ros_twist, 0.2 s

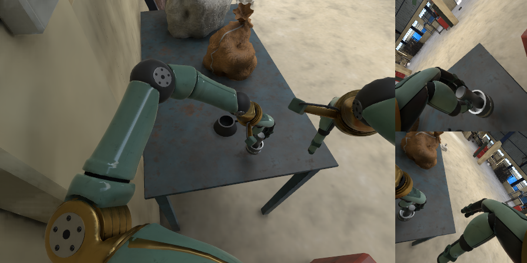R 454 -23 1055, 0 0 -100, 100 0 0, 81, tips 13 -10 103, 18 89 104, 3 89 105. L 508 91 874, 0 0 -100, -85 53 0, 15, tips 13 -25 104, 20 -55 105, 4 -51 104. Camera 118 44 1393, 47 33 -82, 58 -82 0

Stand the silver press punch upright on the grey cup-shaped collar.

right_twist: {linear: {x: 0.001, y: -0.002, z: -0.001}, angular: {x: 0.00, y: 0.00, z: 0.00}}
right_gripper: {position: 0.081}
right_thumb: {thumb_x: 0.000, thumb_y: 0.000, thumb_z: 0.000}
right_index: {index_x: 0.000, index_y: 0.000, index_z: 0.000}
right_middle: {middle_x: 0.000, middle_y: 0.000, middle_z: 0.000}
left_twist: {linear: {x: 0.058, y: 0.168, z: 0.056}, angular: {x: 0.00, y: 0.00, z: 0.00}}
left_gripper: {position: 0.000}
left_thumb: {thumb_x: 0.000, thumb_y: 0.000, thumb_z: 0.000}
left_index: {index_x: 0.000, index_y: 0.000, index_z: 0.000}
left_middle: {middle_x: 0.000, middle_y: 0.000, middle_z: 0.000}
